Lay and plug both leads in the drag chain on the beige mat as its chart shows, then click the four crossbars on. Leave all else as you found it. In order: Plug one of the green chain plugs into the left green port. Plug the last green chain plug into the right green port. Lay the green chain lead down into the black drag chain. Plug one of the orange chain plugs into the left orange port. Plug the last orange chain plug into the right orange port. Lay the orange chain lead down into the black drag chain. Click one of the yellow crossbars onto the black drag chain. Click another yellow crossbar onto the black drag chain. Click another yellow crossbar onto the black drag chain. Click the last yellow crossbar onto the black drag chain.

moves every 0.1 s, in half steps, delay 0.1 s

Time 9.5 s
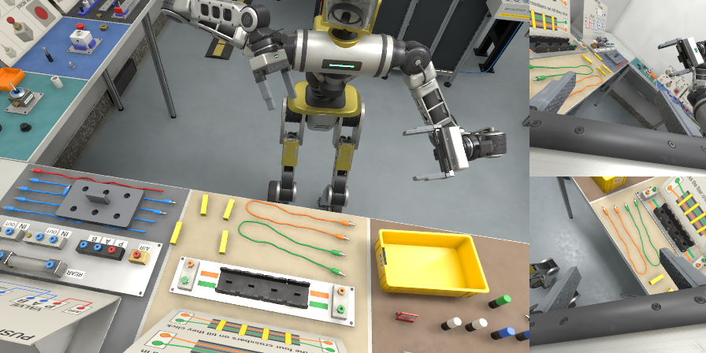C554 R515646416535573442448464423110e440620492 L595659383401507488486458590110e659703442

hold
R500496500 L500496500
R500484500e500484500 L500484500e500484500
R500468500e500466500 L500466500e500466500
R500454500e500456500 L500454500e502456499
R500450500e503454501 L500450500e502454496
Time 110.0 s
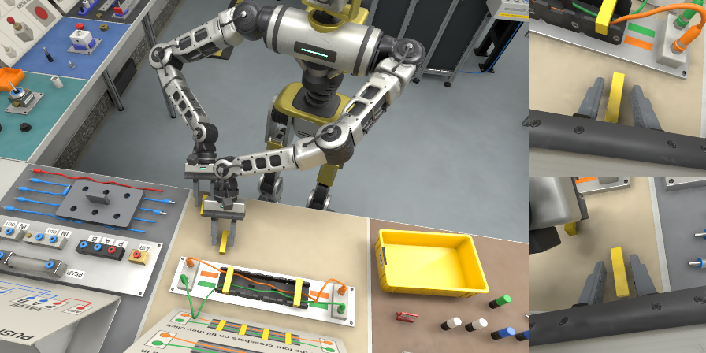C554 R457713377498564423400500503033e424658479 L473713345493572431401500510038e544648383

R500500500500500500466 L500500500500500500462
hold
hold
hold
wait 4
R500494500 L500496500
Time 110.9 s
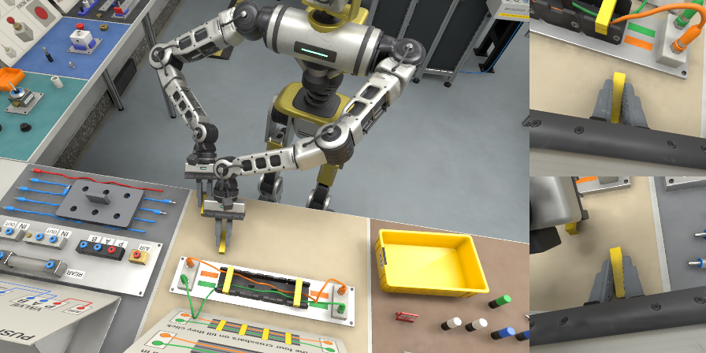C554 R457714377498564423400500503015e424658479 L473713345493572431401500510015e544648383

R500474500 L500476500e506478490
R501448497 L504452500e511464480
R506426487501498502500 L515430498e526456469
R517414474 L532420495502502499500e542448457
R533420453500496500500 L557430490502504499500e560448448
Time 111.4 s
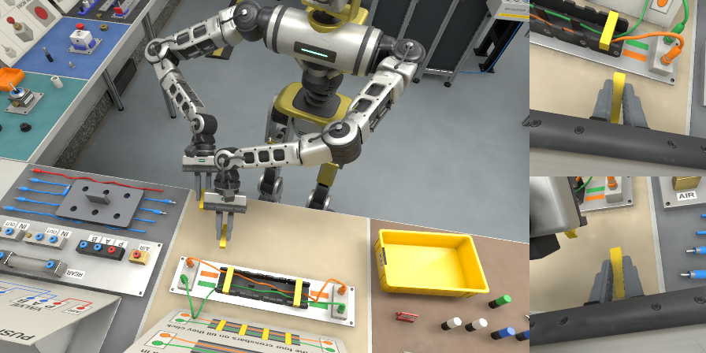C554 R459698374498564424400500502015e422652476 L477699345492572431401500511015e550638376

R546434436500492500500 L580448486500504500500
R551446426500492500500 L592464483500504500500
R550454427500492500500 L597472483500504500500
R543464440500494500500 L596478485500504500500
R532474456500496500500 L590480487500504500500
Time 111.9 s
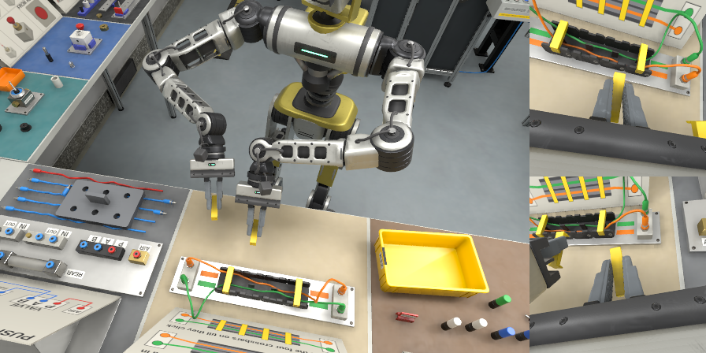C554 R472684356504565424400500495015e427650455 L501689341488572431401499516015e575629363

R516486476 L575482489499504498500
L557488490
R500500500 L529494494502502499500
L508498498
L500500500500500500500
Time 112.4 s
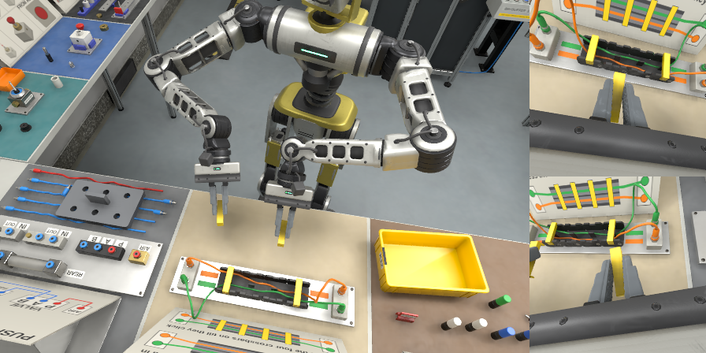C554 R474682353504565424400500494015e428649452 L513686339487572432402500519015e588626361

hold
L500502496
L496510474
L491520449
L487530426e487508501
Re500498500 L485536411e480514502
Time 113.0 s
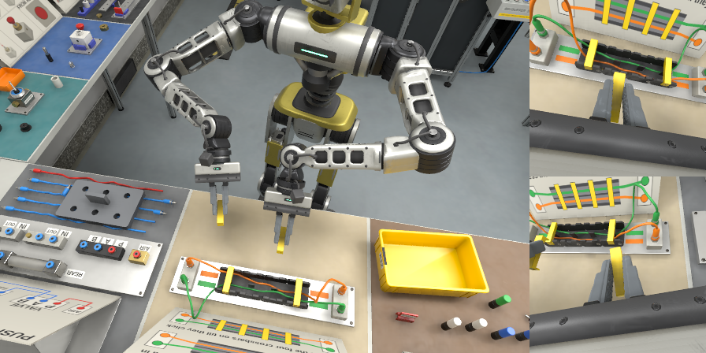C554 R474682353504565424400500494015e428649452 L512689331487572432402500518015e587628361

L485542411497500499500
L487546422
L491544445
R500500500499498498500 L496540470
L497532488
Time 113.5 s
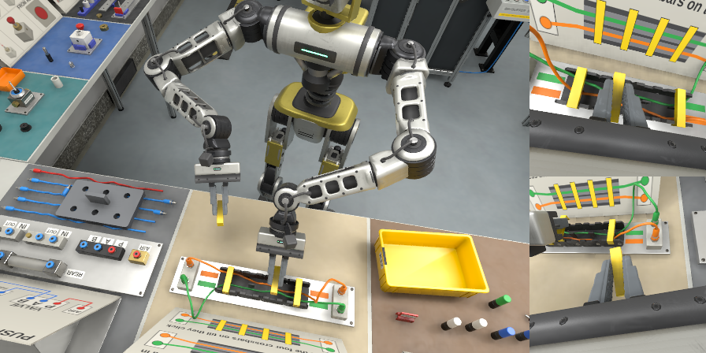C554 R474682353504565424400500494015e428649452 L508700312488571431402501518015e581635363

R498500501500500500500 L498524497
L500518500
L500516500
L500510500
hold
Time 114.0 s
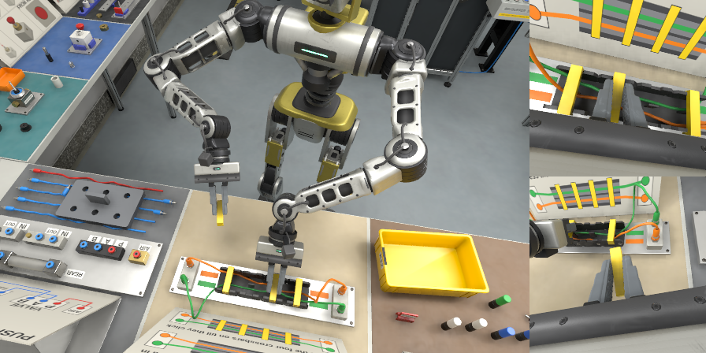C554 R474682353505565424400500494015e428649452 L508706311487571431402500518015e579638363

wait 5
L500498500
hold
hold
hold
L502508499503500501500
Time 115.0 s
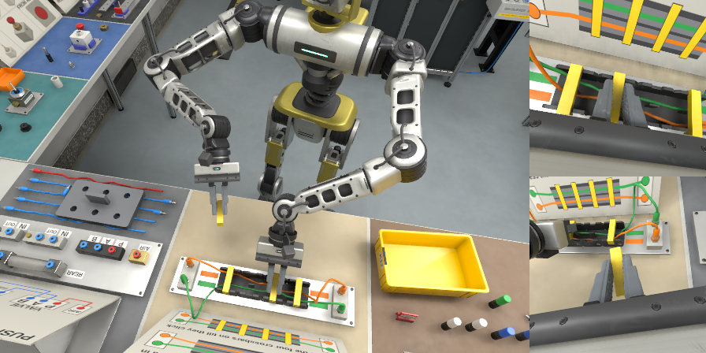C554 R474682353505565424400500494015e428649452 L508706311488571431402500518015e579638363

L503516501504498500500
L504520502503498498500
L505528504505500497500
L505530504
L505526504
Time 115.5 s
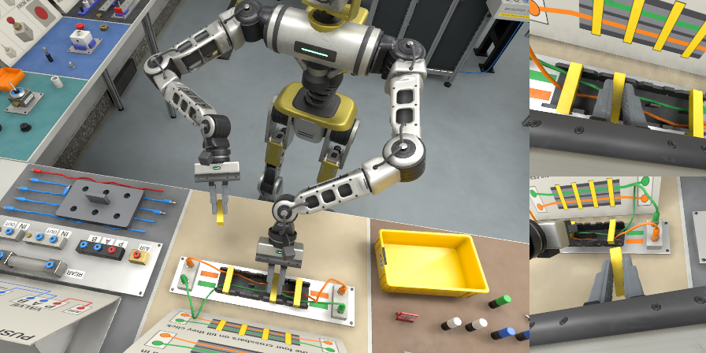C554 R474682353505564424400500494015e428649452 L508707311488572431402500518015e579639363

L504518502503500498500
L503510501502500499500
L502502499500500500500
L501496497
L501494497
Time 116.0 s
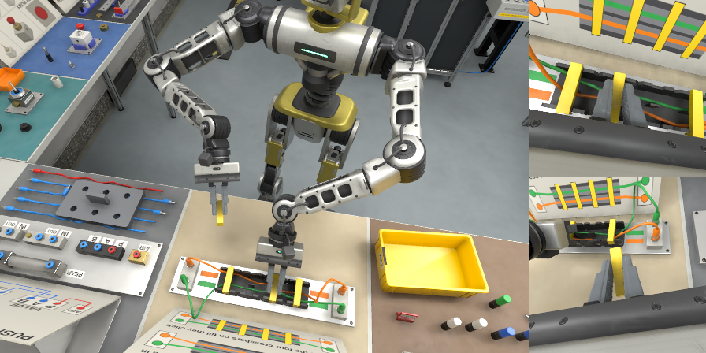C554 R474682353505565424400500494015e428649452 L508707311488572431402500518015e579638363

L499494498498502501500
hold
hold
L500500500500500500500
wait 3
L500500500500500500519
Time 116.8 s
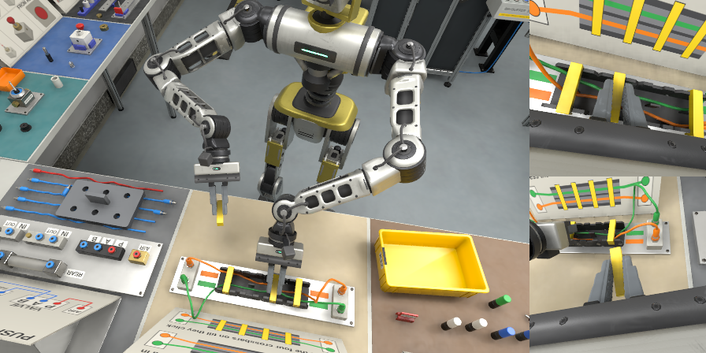C554 R474682353505565424400500494015e428649452 L508707311488572431402500518015e579639363

hold
hold
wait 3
L501498502
L501480506
R502500499 L503454512
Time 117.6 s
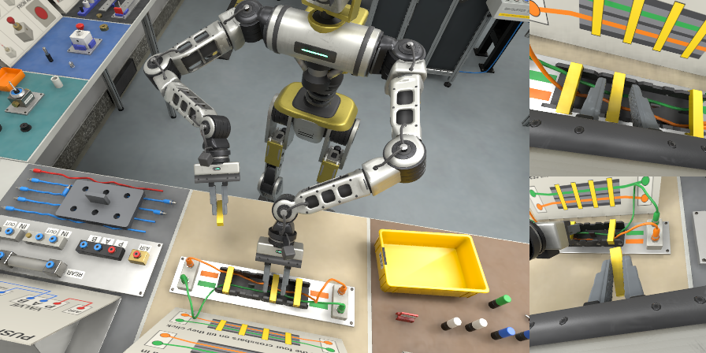C554 R474682353505565424400500494015e428649452 L508706311488572431402500518034e580637363

R511502496500504500500 L503430521
R524504490500508500500 L506418529
R538506485500510500500 L514414536498502501500
R546506480500514500500 L524418541496504500500
R554508478500516500500 L545440545494508501500
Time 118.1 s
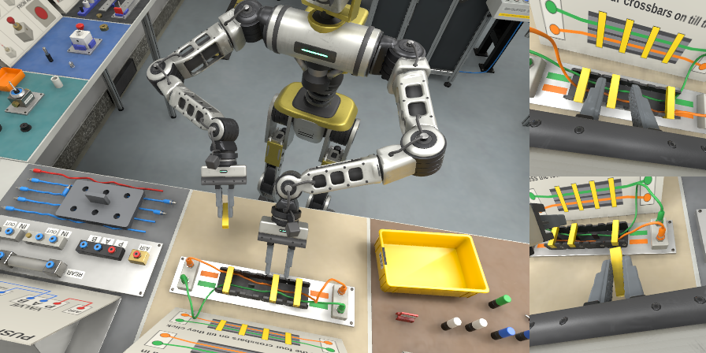C554 R480683350500565424400500500015e433652444 L511686319487570430402500519034e589626361

R560508476498518501500 L568468548489514502500e585472503
R559508477498516501500 L583490546488516503500
R553508480500514500500 L587504546488516503500
R542506485500512500500 L585510545486516504500
R532504488500510500500 L581512543487516505500
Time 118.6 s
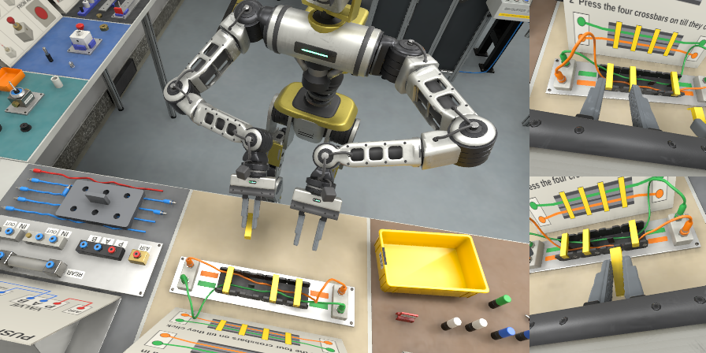C554 R495685344489564424401500515015e447657431 L531680332475562426405500532034e615624365

R519504493 L568510537490514503500
R508502498 L552506530492512502500
R500500500500500500500 L529504518
hold
hold
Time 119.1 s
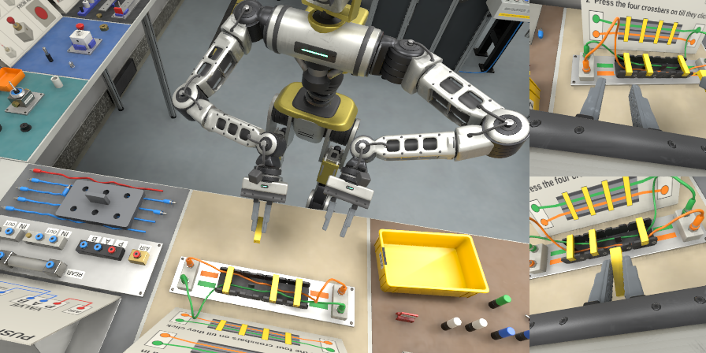C554 R499686343486564425402500518015e450657429 L545681339466556424409500541034e631626372

hold
R496508474
R492520447
R488530424
R485536411
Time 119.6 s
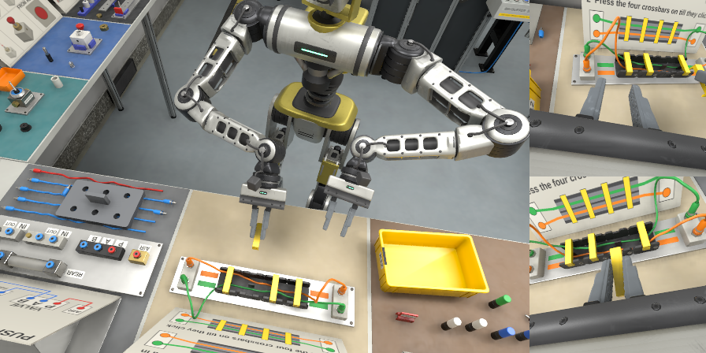C554 R497689335486564425402500518015e455657426 L545681339466556424409500541034e631626372

R486542413
R487546422
R489544446
R494540471
R499532487
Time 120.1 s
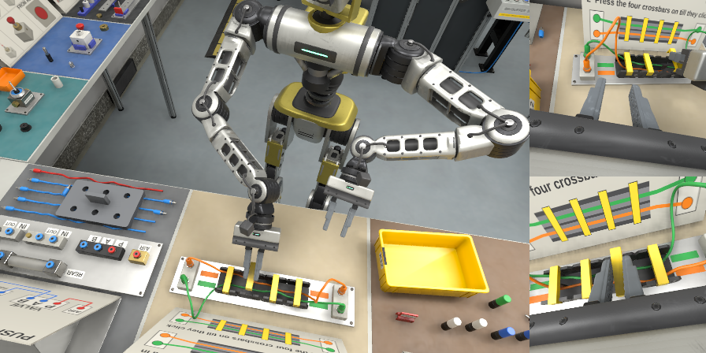C554 R493701315486564425402500518015e468657419 L545681339466556424409500541034e630626372

R500524496
R500518500
R498514501
R498510501
hold
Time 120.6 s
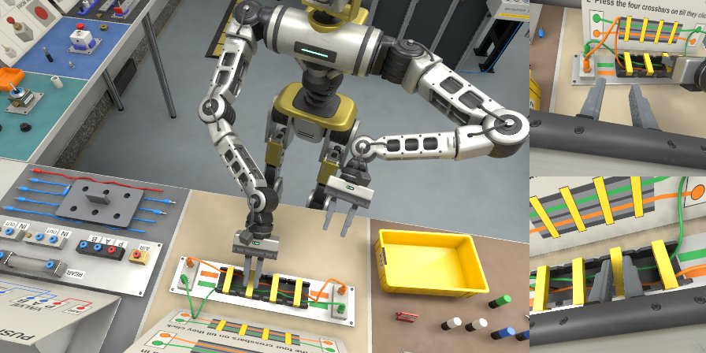C554 R494706314486564425402500518015e469659420 L545681339466556424409500541034e631626372

hold
hold
R497508499503502501500
R496516500
R493524504504502500500
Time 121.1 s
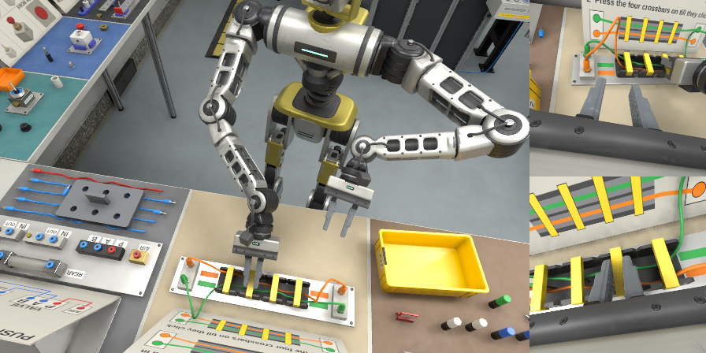C554 R494707314486565425402500519015e470659419 L545681339466556424409500541034e631626372

R491532505506502499500
R491532505
hold
R492522502507502500500
R496512500503500501500
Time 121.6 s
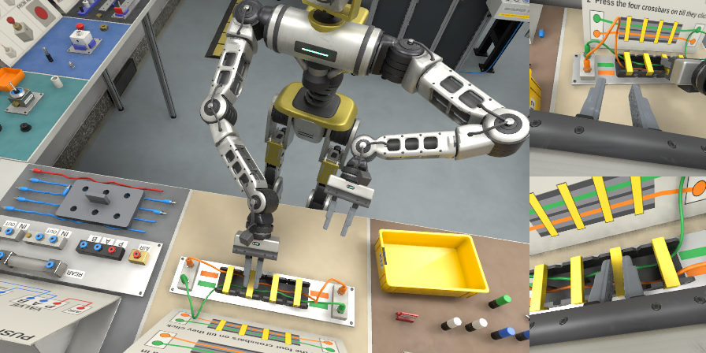C554 R494707314486564425402500519015e470659419 L545681339466556424409500541034e631626372

R497504499
R499496498501500502500
R499494498
hold
hold
R500500500500500500500
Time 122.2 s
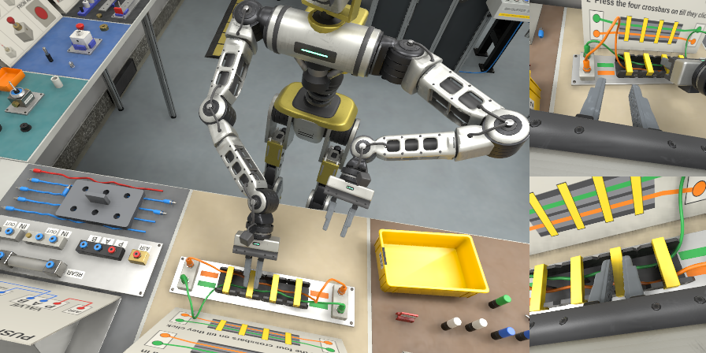C554 R494707314486564424402500518015e470659420 L545681339466556424409500541034e631626372

hold
hold
hold
R500500500500500500519
hold
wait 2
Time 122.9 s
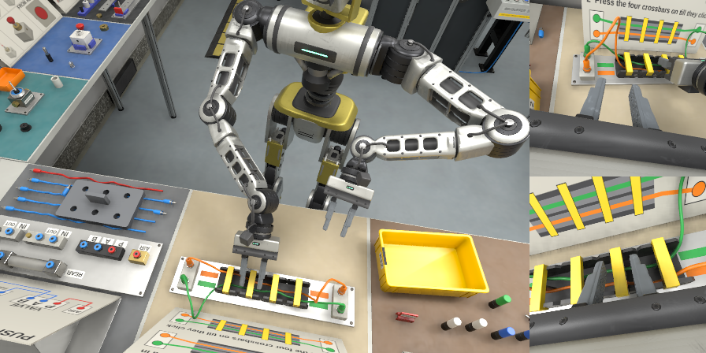C554 R494707314486564425402500519034e470659420 L545681339466556424409500541034e631626372

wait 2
R502490503
R502470511
R501446518
R504428526
R506418534
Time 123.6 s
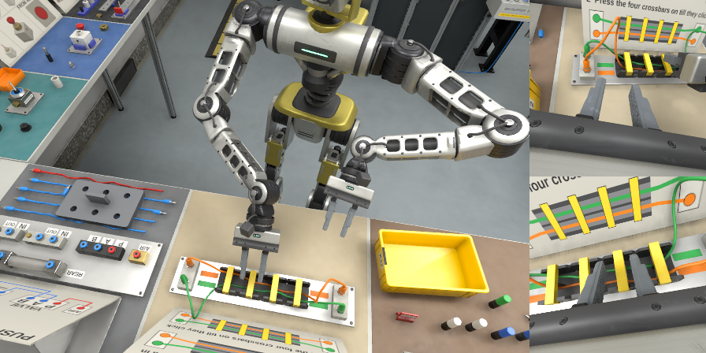C554 R494696318486564424402500518034e463656421 L544681339466556424409500541034e631626372

R505416544
R499422554
R493434567
R487450577
R481462583
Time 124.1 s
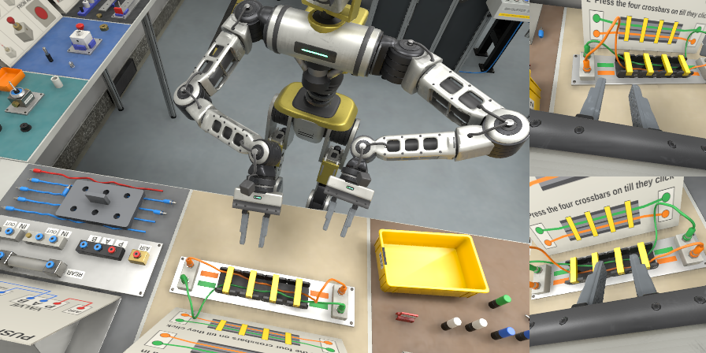C554 R494677335486564424402500518034e450651426 L545681339466556424409500541034e631626372

R480472577
R484480563
R490488546501500502500
R496496521
hold
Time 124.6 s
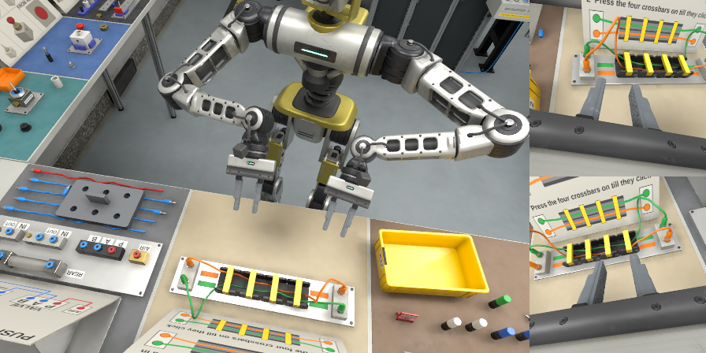C554 R490671350486564424402499518034e441650434 L545681339466556424409500541034e631626372

hold
R500500500
hold
hold
hold
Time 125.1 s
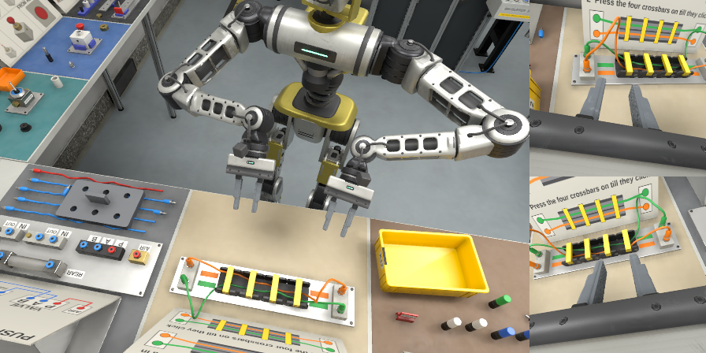C554 R490672350486564424402499518034e441650433 L545681339466556424409500541034e631626372

hold
hold
hold
hold
hold
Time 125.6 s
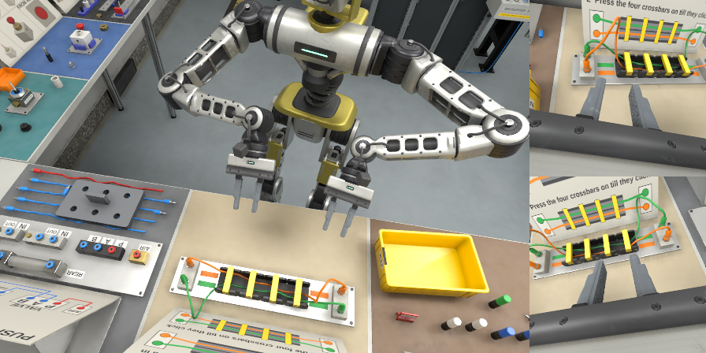C554 R490672350486564424402499518034e441650433 L545681339466556424409500541034e631626372

done
